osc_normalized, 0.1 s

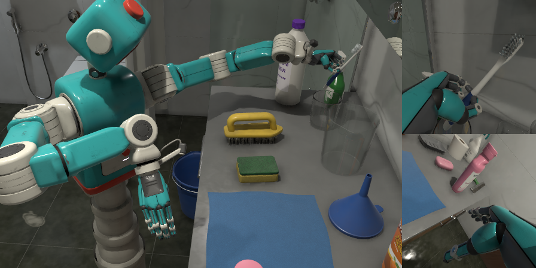R 369 -56 113, 9 15 -99, 89 -46 1, 63, tips 10 -8 81, 14 69 82, 3 70 83, -8 70 80, -19 69 68. L 309 557 190, 86 15 -48, 8 -98 -16, 3, tips 11 -21 72, 12 -38 73, 4 -29 43, -6 -26 39, -14 -27 35. Camera 789 -336 654, -62 53 -58, 65 76 1

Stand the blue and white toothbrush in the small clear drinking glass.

[0.000, 0.003, 0.000, 0.000, 0.000, 0.000, -1.00, 0.000, 0.000, 0.000, 0.000, 0.000, 0.000, 0.000, 0.000, 0.000, 0.000, 0.000, 0.000, 0.000, 0.000, 0.000, -0.003, 0.010, -0.087, -0.003, -0.005, 0.000, 1.00, 0.000, 0.000, 0.000, 0.000, 0.000, 0.000, 0.000, 0.000, 0.000, 0.000, 0.000, 0.000, 0.000, 0.000, 0.000]
